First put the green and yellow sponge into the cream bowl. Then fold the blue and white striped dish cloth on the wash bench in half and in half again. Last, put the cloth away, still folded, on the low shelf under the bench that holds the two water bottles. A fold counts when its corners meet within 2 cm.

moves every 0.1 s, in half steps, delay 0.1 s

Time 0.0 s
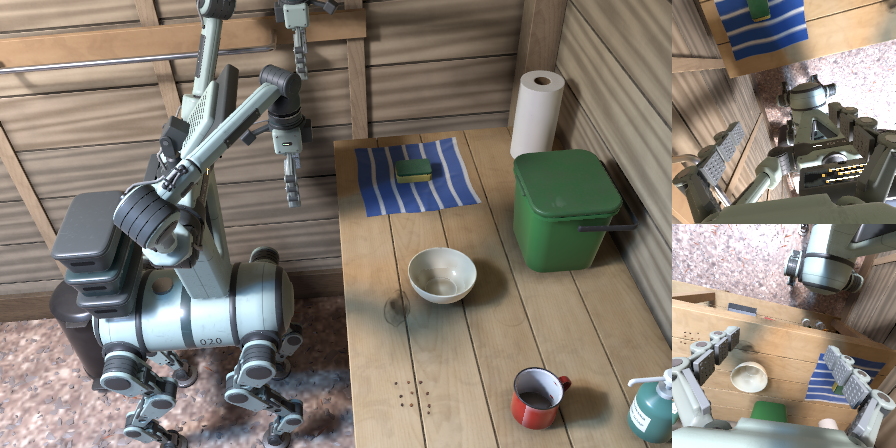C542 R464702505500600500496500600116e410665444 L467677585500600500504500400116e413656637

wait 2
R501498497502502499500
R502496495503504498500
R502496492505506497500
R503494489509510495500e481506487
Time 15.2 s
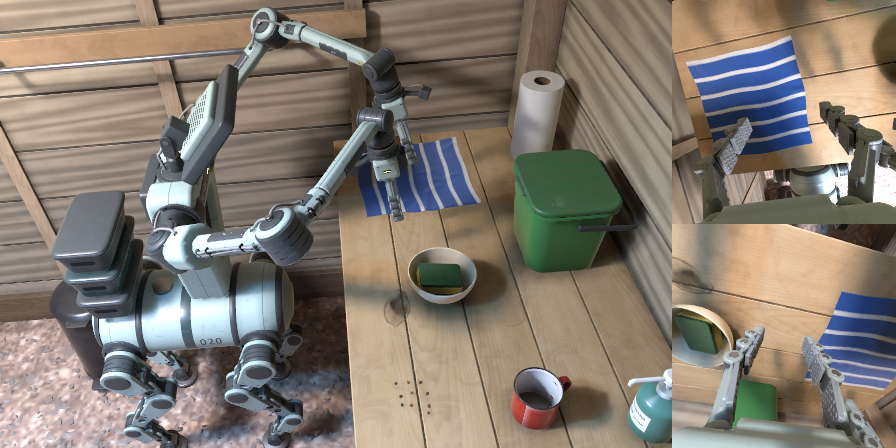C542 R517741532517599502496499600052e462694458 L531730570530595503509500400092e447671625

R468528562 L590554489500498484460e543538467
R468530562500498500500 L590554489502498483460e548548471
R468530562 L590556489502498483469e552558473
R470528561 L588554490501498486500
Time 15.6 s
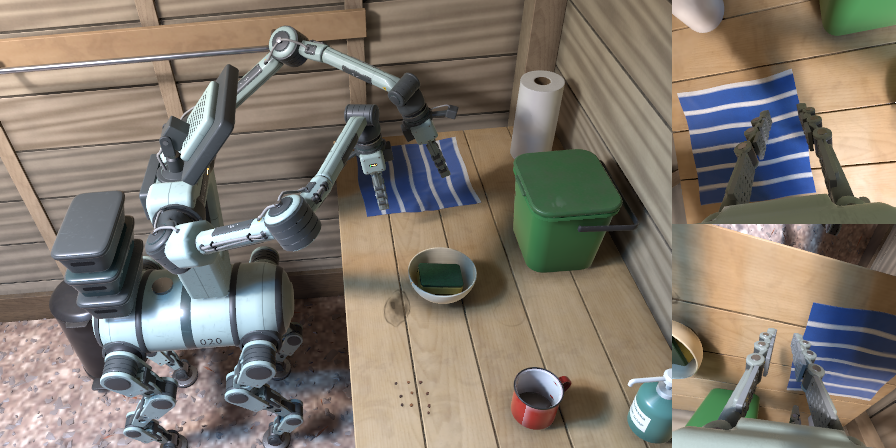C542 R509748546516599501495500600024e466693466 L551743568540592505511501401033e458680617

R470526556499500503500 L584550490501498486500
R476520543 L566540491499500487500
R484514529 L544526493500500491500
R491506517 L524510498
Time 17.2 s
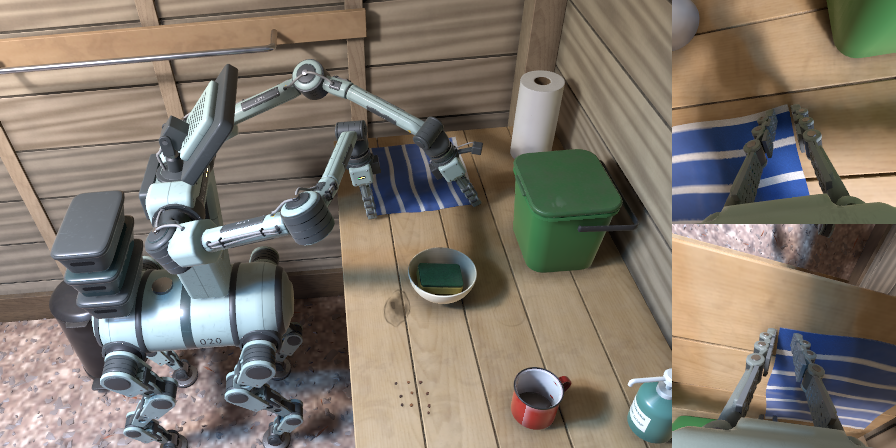C542 R503766558516599501495500600024e472699476 L569766565550587506512500401024e470700610

hold
R501506502498500501494 L499508503499500503494
R500506504498500501488 L500508504499500503488
R499508507 L499510507
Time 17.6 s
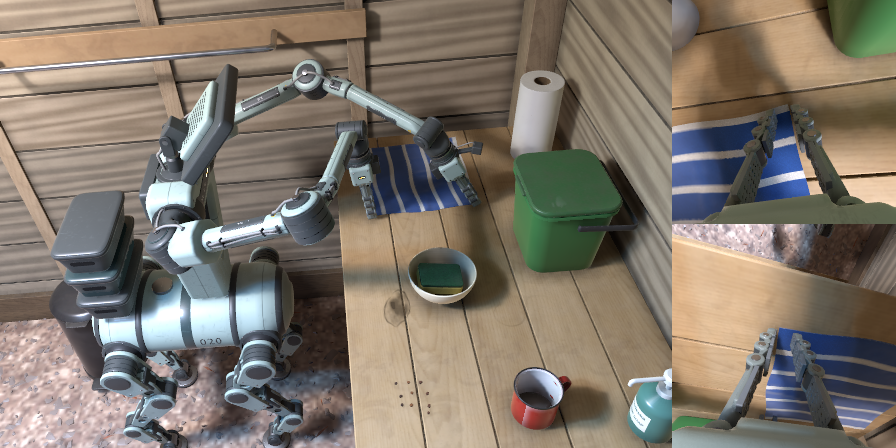C542 R503766559515599501495500600024e472699476 L569766565549587506512500401024e470700610

R499508507500500500484 L500510509501500502484
R499506507 L500510509
R499506507498500501490 L499510507498500501491
R500508509498500501490 L499508507498500501495
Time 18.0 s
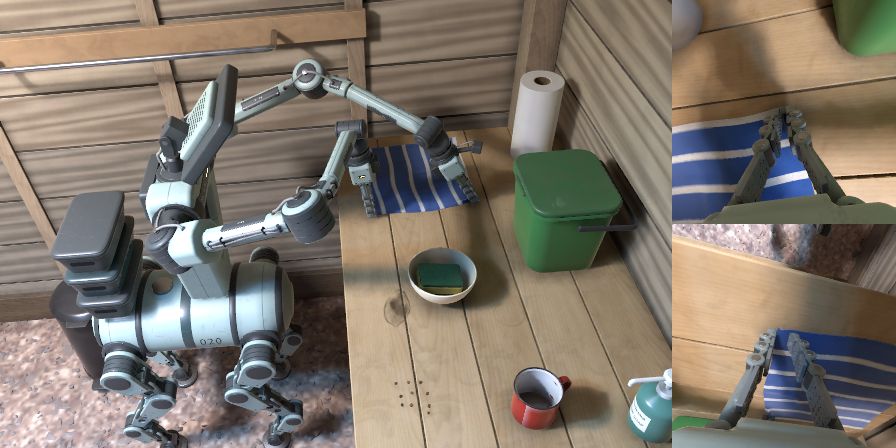C542 R503767560516599501495500600021e472699478 L569766567549587506512500401006e470700611

R499508507500500500490 L498508505
R499506503500500500494 L499508503
L501508502501500502495
L500508500501500502495
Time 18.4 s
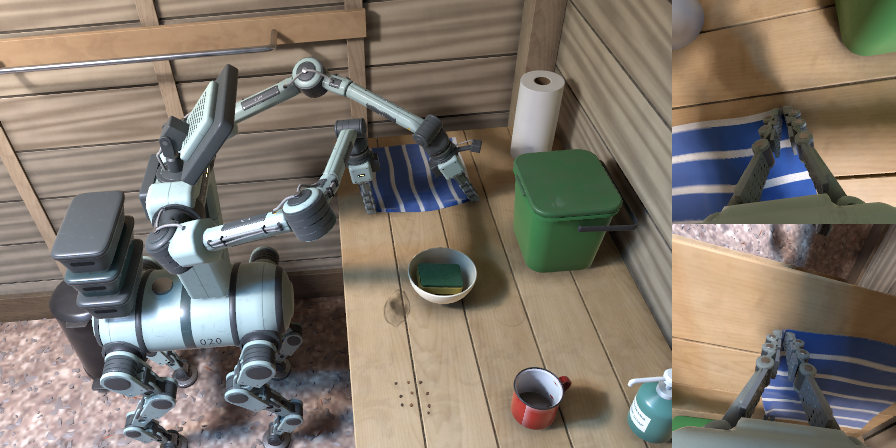C542 R503767561516599501495500600005e472699478 L569766568549587506512500401006e470700612

hold
hold
hold
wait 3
R499492487500498504500 L499494487497502502500
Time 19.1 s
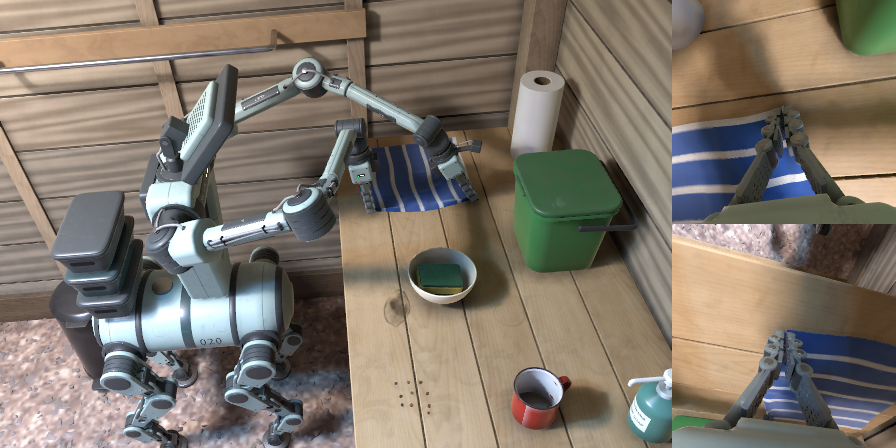C542 R503767561516599501495500600003e472699478 L569766568549587506512500401002e470700612

R501480469501496506500 L499480470
R505480447501496506500e483496450 L503478448496504500500
R504488429502494508500e480502436 L502486430493504499500
R503496420503494510500 L502498421493504499500
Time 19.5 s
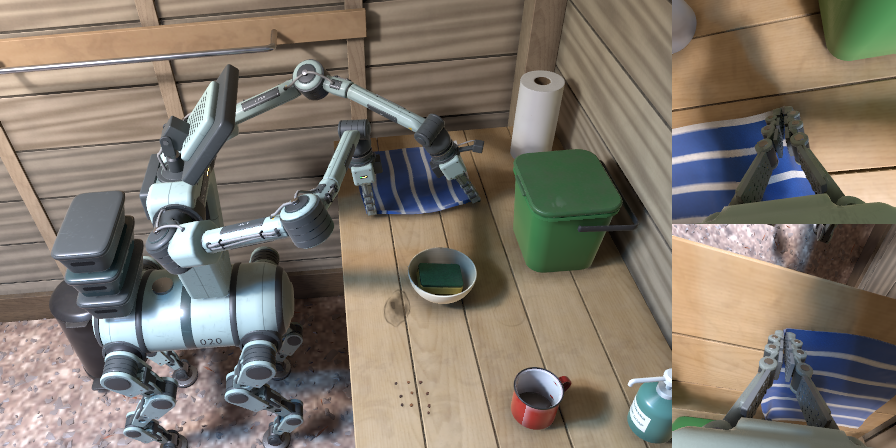C542 R503763552511599502492499600003e469699468 L569763559549587502510497400002e471701605

R506500416503496510500 L502500418496506500500
R504500417500496509500 L502498418494506501500
R503500420500494509500 L503498420493504499500
R504500434501496506500 L504500434495504498500
